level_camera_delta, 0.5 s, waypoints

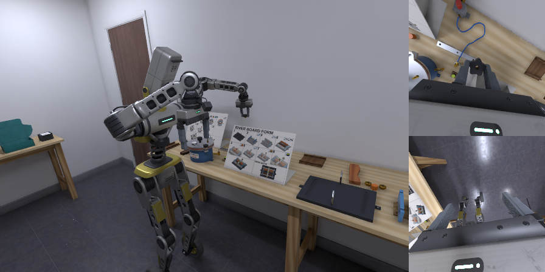R -53 263 715, 0 100 0, -64 0 -77, 110. L 266 394 1521, 10 97 22, 90 0 -44, 33. Base. Camera 699, -3 33 94, 100 9 0

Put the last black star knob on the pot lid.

R499500500 L500500500500500500490 B359500499
